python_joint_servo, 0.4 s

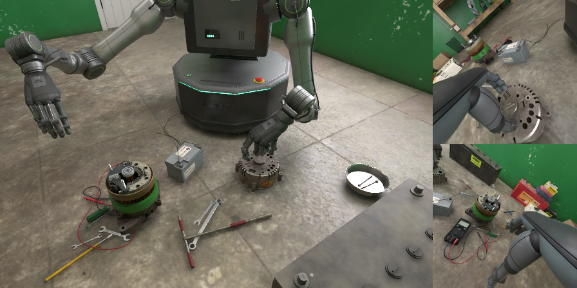R joints 36 47 89 70 -91 -27, 679 -429 292, 0 1 -100, 71 70 0, 114, tips 18 -13 147, 25 124 148, 5 125 149, -15 125 145, -33 123 122. L joints 11 15 120 48 -101 -37, 493 212 113, 0 0 -100, -46 89 0, 75, tips 18 -10 148, 28 -102 149, 8 -104 149, -12 -48 79, -25 -46 71. Torso joints 27. Camera 1265 258 761, -76 -21 -62, -25 97 -3
right.servo_j([0.634, 0.828, 1.553, 1.227, -1.594, -0.474])
right.gripper.move(0.114)
right.move_thumb(0.018, -0.013, 0.147)
right.move_index(0.025, 0.124, 0.148)
right.move_middle(0.005, 0.125, 0.149)
right.move_ring(-0.015, 0.125, 0.145)
right.move_little(-0.033, 0.123, 0.122)
left.servo_j([0.195, 0.264, 2.098, 0.831, -1.771, -0.637])
left.gripper.move(0.075)
left.move_thumb(0.018, -0.010, 0.148)
left.move_index(0.028, -0.102, 0.149)
left.move_middle(0.008, -0.104, 0.149)
left.move_ring(-0.012, -0.048, 0.079)
left.move_little(-0.025, -0.046, 0.071)
torso.move(0.027)

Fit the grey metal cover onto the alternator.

left.servo_j([0.176, 0.249, 2.102, 0.785, -1.749, -0.612])
left.gripper.move(0.058)
left.move_thumb(0.018, -0.018, 0.148)
left.move_index(0.028, -0.092, 0.150)
left.move_middle(0.008, -0.093, 0.149)
left.move_little(-0.025, -0.047, 0.071)
